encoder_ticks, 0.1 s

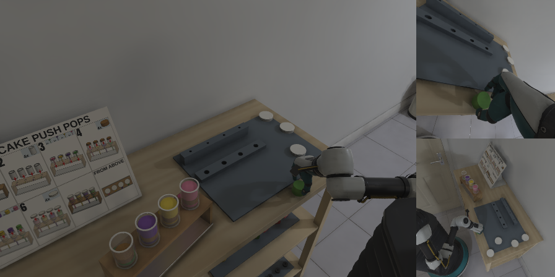R joints -28 18 124 -20 -88 79, 241 -383 36, -1 0 -100, 35 -94 -1, 31, tips 14 15 125, 15 79 126, 7 44 74, -9 40 66, -21 39 59. Torso joints 459. Base. Camera 453 327 803, 9 -76 -65, -99 -12 1
1725,2254,3463,1818,1047,2945,31,14,15,125,15,79,126,7,44,74,-9,40,66,-21,39,59,459,0,0,2048

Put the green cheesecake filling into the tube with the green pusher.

1725,2254,3463,1817,1047,2944,25,14,19,125,15,73,126,7,44,74,-9,40,66,-22,39,59,459,0,0,2048
